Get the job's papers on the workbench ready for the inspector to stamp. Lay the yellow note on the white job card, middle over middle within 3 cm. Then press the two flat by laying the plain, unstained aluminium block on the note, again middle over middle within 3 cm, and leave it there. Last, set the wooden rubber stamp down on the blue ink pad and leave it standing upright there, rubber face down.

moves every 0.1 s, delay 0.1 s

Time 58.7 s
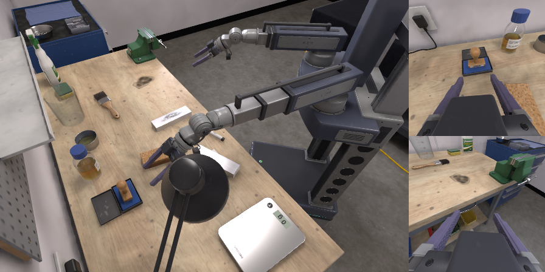C548 R484673540418557506507500600080e560637534 L452674363429560463454500589065e519637396

hold
hold
hold
hold
hold
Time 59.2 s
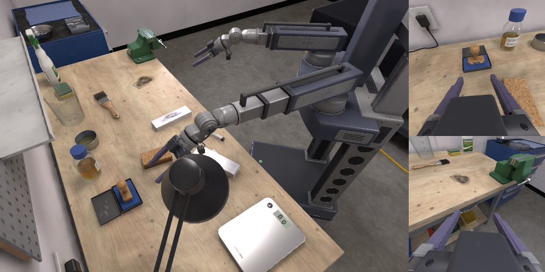C548 R484673539418557506507500600080e560637534 L455674364429559463454500589065e522637398

hold
L500499500
hold
hold
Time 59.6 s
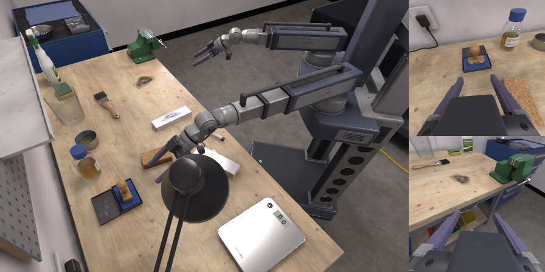C548 R484673539418557506507500600080e560637534 L455674364429559463454500589065e522637398

L500499501
done
